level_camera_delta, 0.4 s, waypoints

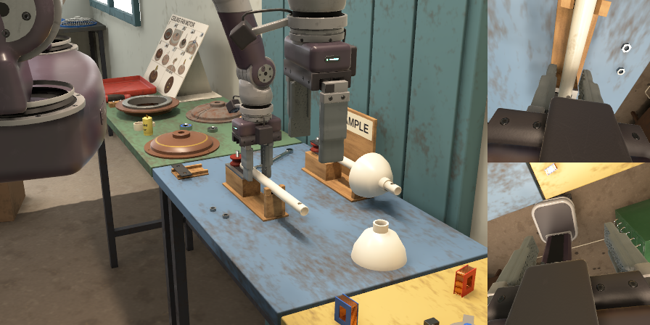R 83 235 712, 0 100 0, 27 0 -96, 94. L 19 476 1216, 0 100 0, -91 0 -41, 33. Camera 1368, -1 35 94, 100 2 0

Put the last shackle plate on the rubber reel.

R500500500 L500501500500501500507
